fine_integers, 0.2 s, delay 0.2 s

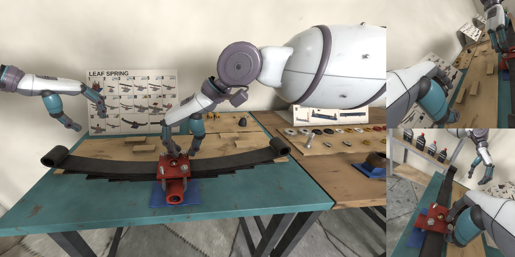R 599 -3 124, 1 -1 -100, 22 98 0, 22, tips 21 37 153, 33 79 155, 9 79 155. L 719 298 170, 17 -20 -97, -63 73 -26, 57, tips 21 -19 153, 30 -97 155, 6 -96 155. Base. Head -4 31. Camera 271 -7 390, 85 -6 -52, -7 -100 0
59874,-343,12424,3486,31151,-90,2197,2123,3688,15308,3344,7930,15467,928,7920,15460,71864,29753,16954,-10522,28371,-3767,5699,2132,-1903,15286,2987,-9673,15477,584,-9610,15472,0,0,0,-695,5418

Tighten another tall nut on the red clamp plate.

59822,-300,12504,-7675,30464,-122,2284,2180,3641,15359,3419,7919,15382,931,7938,15467,71845,29801,16947,-10520,28377,-3775,5667,2129,-1928,15284,2984,-9662,15476,583,-9604,15473,-7,-6,-1,-691,5419
